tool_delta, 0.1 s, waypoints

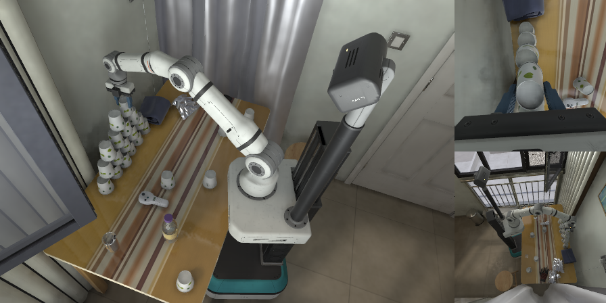R -381 991 1019, 0 100 -1, 96 0 -29, 47. Base. Camera 1297, 7 79 61, 100 -9 0

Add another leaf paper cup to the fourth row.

R498497510501500501499 B499500500
